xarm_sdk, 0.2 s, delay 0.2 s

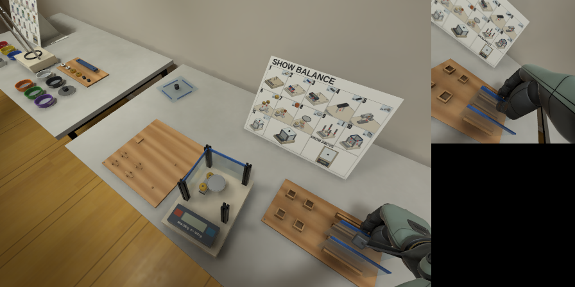R 702 -44 124, 0 0 -100, 96 29 0, 0, tips 19 46 148, 30 62 150, 8 63 149, -14 52 68. Base. Camera 347 68 661, 34 50 -79, 80 -60 -3
arm.set_servo_cartesian([701.6, -43.9, 124.0, 180.0, -0.1, 106.9])
arm.set_gripper_position(0)
arm.move_thumb(19.2, 45.8, 147.7)
arm.move_index(30.2, 62.4, 149.7)
arm.move_middle(7.6, 62.9, 149.2)
arm.move_ring(-13.5, 51.7, 67.9)
base.move(0.0, 0.0, 0.0)

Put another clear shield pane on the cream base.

arm.set_servo_cartesian([701.9, -43.9, 138.2, 180.0, -0.1, 106.9])
arm.move_thumb(21.4, 62.0, 142.1)
arm.move_index(28.9, 53.6, 146.5)
arm.move_middle(6.9, 55.7, 145.3)
arm.move_ring(-13.5, 51.8, 68.0)
base.move(0.1, 0.0, 0.0)
